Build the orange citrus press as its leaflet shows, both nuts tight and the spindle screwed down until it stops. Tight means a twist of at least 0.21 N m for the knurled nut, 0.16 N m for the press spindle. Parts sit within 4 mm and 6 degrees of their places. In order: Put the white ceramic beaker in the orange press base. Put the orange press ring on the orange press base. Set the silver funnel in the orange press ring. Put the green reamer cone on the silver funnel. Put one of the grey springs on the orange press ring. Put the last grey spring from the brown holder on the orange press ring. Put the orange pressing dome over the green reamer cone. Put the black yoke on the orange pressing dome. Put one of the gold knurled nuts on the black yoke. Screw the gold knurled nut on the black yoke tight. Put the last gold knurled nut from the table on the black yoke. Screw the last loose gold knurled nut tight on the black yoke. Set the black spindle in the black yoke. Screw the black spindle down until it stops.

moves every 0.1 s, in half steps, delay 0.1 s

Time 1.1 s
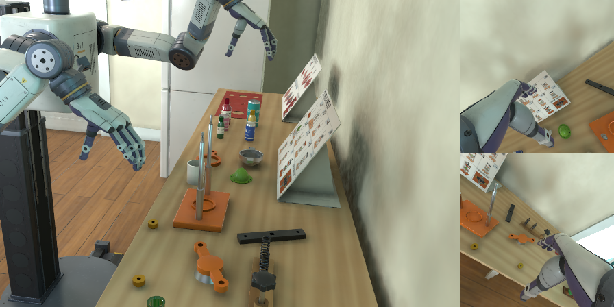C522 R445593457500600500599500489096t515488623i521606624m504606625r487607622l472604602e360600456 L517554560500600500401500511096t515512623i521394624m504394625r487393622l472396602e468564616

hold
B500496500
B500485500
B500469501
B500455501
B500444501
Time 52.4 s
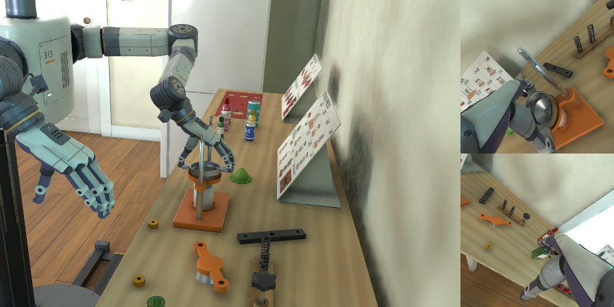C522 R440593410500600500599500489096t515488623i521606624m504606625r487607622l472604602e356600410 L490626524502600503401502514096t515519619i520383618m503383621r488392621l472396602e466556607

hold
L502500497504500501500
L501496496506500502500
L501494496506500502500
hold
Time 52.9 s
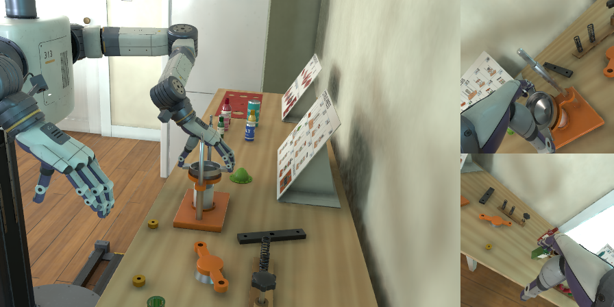C522 R440593410500600500599500489096t515488623i521606624m504606625r487607622l472604602e356600410 L490626524502600505401501514096t515519619i520383618m503383621r488392621l472396602e466556606

hold
hold
hold
L501502498
L501506498503500500500
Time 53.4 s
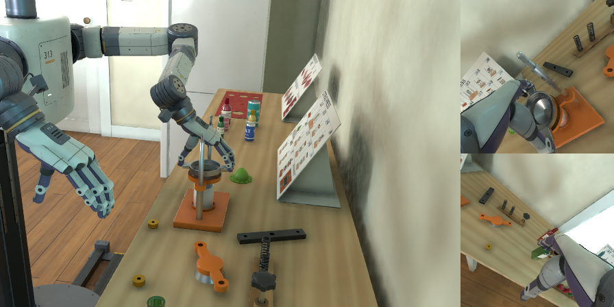C522 R440593410500600500599500489096t515488623i521606624m504606625r487607622l472604602e356600410 L490625523501600506401500514096t515519619i521383618m503383621r488392621l472396602e466556605

L501510498
L501512498
L501514498
L501514498
L501500498
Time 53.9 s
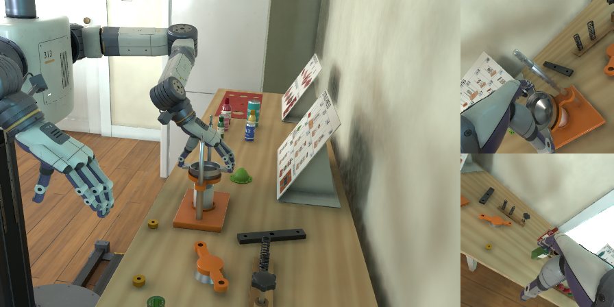C522 R440593410500600500599500489096t515488623i521606624m504606625r487607622l472604602e356600410 L490626524502600507401501514096t514519619i520383618m503383621r488392621l472396602e466556605

hold
hold
L501502498500500500500
hold
L501504498
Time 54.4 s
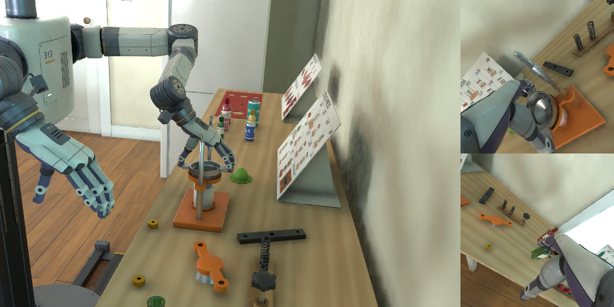C522 R440593410500600500599500489096t515488623i521606624m504606625r487607622l472604602e356600410 L490626524502600507401501514096t515519619i520383618m503383621r488392621l472396602e466556605

L501506498
L501510498
L501514498
L501516498
L501500498500500500500
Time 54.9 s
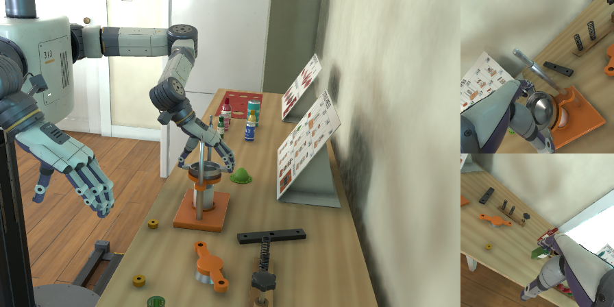C522 R440593410500600500599500489096t515488623i521606624m504606625r487607622l472604602e356600410 L490626524502600506401501514096t514520619i520383618m503383621r488392621l472396602e466557605

hold
hold
hold
hold
hold
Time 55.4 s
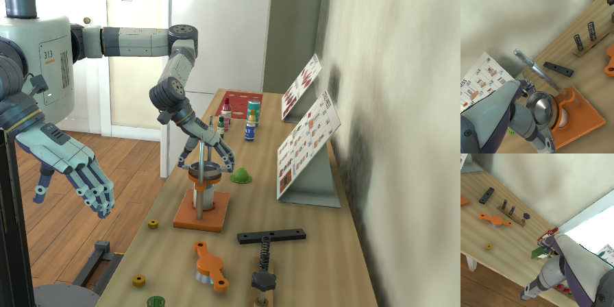C522 R440593410500600500599500489096t515488623i521606624m504606625r487607622l472604602e356600410 L490626524503600506401502514096t515519619i520383618m503383621r488392621l472396602e466557605

L502498497503500502500
L501494496505500504500
L501494496506500502500
hold
hold
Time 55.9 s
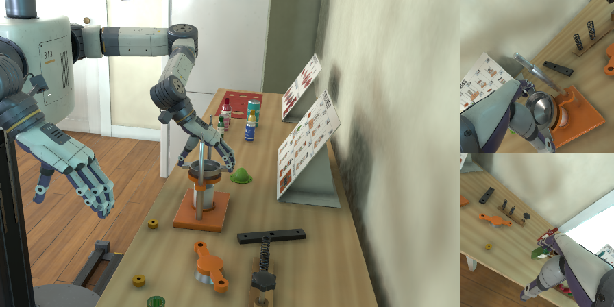C522 R440593410500600500599500489096t515488623i521606624m504606625r487607622l472604602e356600410 L490625523501600508401500514096t515519619i521383618m503383621r488392621l472396602e466556604

hold
L500504500
L501506498
L500510500
L501512498
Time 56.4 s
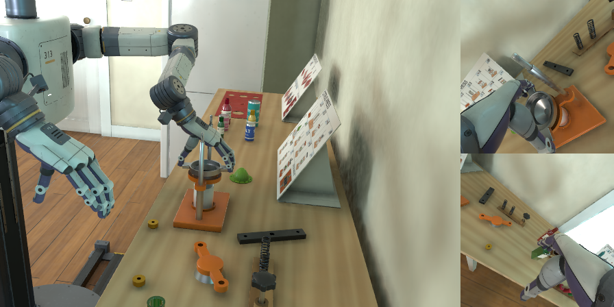C522 R440593410500600500599500489096t515488623i521606624m504606625r487607622l472604602e356600410 L490625523501600509401500514096t515519619i521383618m503383621r488392621l472396602e466556604

L501514498
L500516497
L501500498
hold
hold
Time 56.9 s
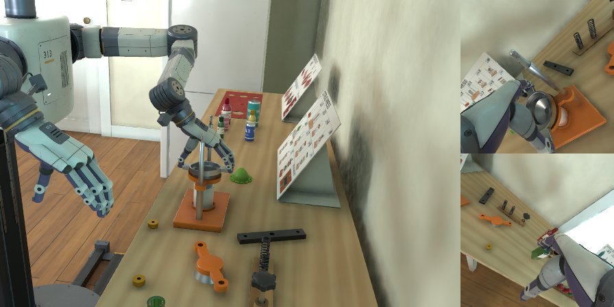C522 R440593411500600500599500489096t515488623i521606624m504606625r487607622l472604602e356600410 L490626524502600509401501513096t514519619i520383618m503383621r488392621l472396602e466557604

L501502498500500500500
hold
hold
L501506498
L501510498
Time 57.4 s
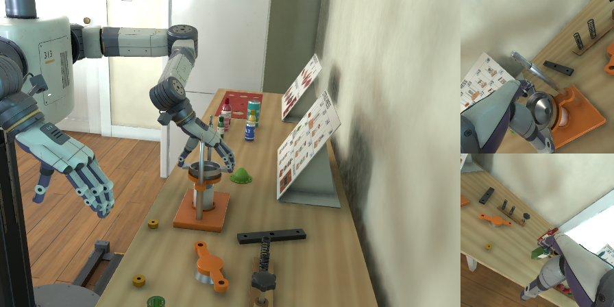C522 R440593410500600500599500489096t515488623i521606624m504606625r487607622l472604602e356600410 L490626524502600509401500513096t514519619i520383618m503383621r488392621l472396602e466557604

L501514498
L501514498
L501500498500500500500
hold
hold
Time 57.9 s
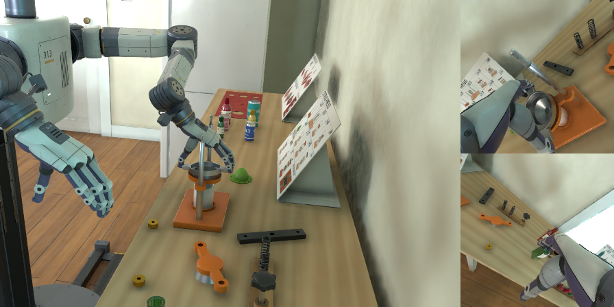C522 R440593410500600500599500489096t515488623i521606624m504606625r487607622l472604602e356600410 L490626524502600508401501513096t514519619i520383618m503383621r488392621l472396602e466557604

hold
hold
hold
L501504498500500503500
L500504500502500504500
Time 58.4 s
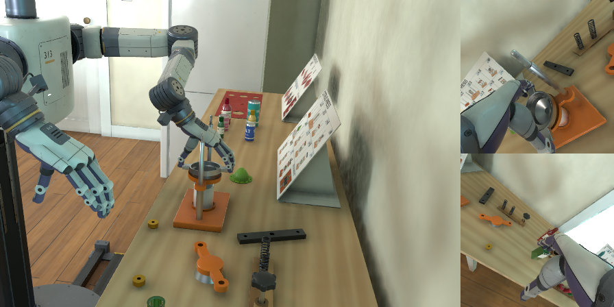C522 R440593410500600500599500489096t515488623i521606624m504606625r487607622l472604602e356600410 L490626524502600508401501513096t515520619i520383618m503383621r488392621l472396602e466557604

L500506500502500504500
L500508500
L500510500
L502506501
L500504500
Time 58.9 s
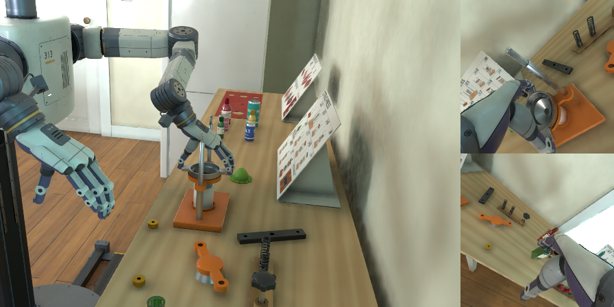C522 R440593410500600500599500489096t515488623i521606624m504606625r487607622l472604602e356600410 L490628524500600509401499513096t516519619i521383618m503383621r488392621l472396602e466558604

L500504500
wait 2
L500502500t500490503i500509504m500506502
L502500501t500497501i500503501m500502500l500499500
L500498500t500501499i500499499m500499499r500499499
L500494500t500504498i500497498m500497498r500496498l500497498
L500480500t505506496i500495496m500495496r500493496l500494496
L496464502t499512491i500490491m500492492r500485490l498483485
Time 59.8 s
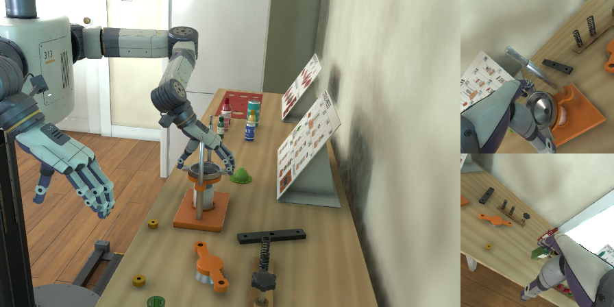C522 R440593410500600500599500489096t515488623i521606624m504606625r487607622l472604602e356600410 L490627524500600509401499513096t516521618i521381616m503381620r488391620l472395602e466558604

L473458505t498509493i500494495m500492493
L444462510m501495495e498476509
L412470512m501499499r500494495l500496496e498474506
L395472514l500497497
L398456514i500501500
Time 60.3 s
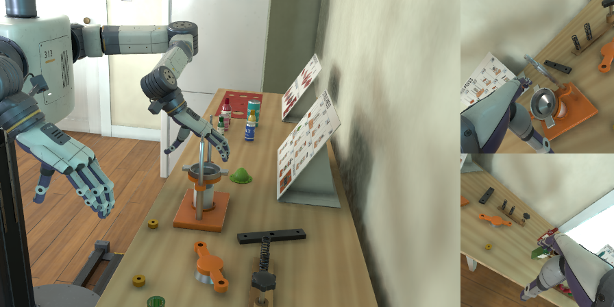C522 R440593410500600500599500489096t515488623i521606624m504606625r487607622l472604602e356600410 L482619525500600509401499513096t515532610i521373610m504373612r488376610l471380590e466553606

L417430512499500502500
L452402506e492444504
L480386502e489434511
L505378504499500502500e484432518
L519390512e483446532
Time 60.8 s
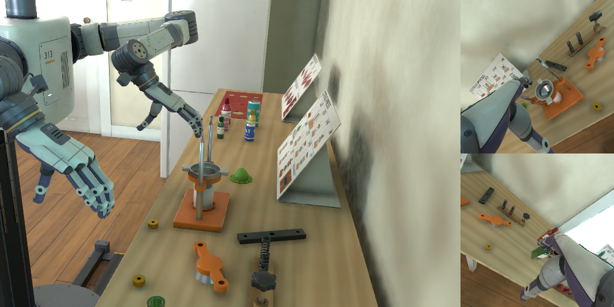C522 R440593410500600500599500489096t515488623i521606624m504606625r487607622l472604602e356600410 L465602527501600508401500513096t515532610i521374610m504374612r488373608l470378587e464543606

L542436538496498502500e483478560
L562488561
L576540575496498502500
L577564573497500500500
L574576571
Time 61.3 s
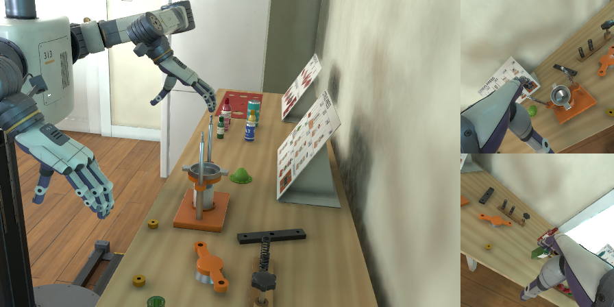C522 R440593410500600500599500489096t515488623i521606624m504606625r487607622l472604602e356600410 L475590536499600505401499512096t515532610i521374610m504374612r488373608l470378587e460540620

L568578569498500499500
L569578571e475546571
L570578573496498499500e471540566
L572578577
L572578577
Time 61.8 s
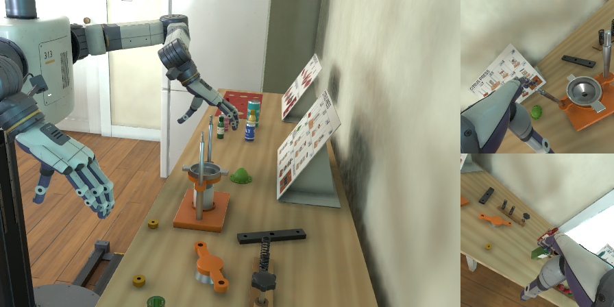C522 R440593410500600500599500489096t515488623i521606624m504606625r487607622l472604602e356600410 L492608553499600504401499512096t515532610i521374610m504374612r488373608l470378587e455552637

L569576577498500499500
L568572576497500498500
L568574576
L569574571496498499500e482526524
L562576566
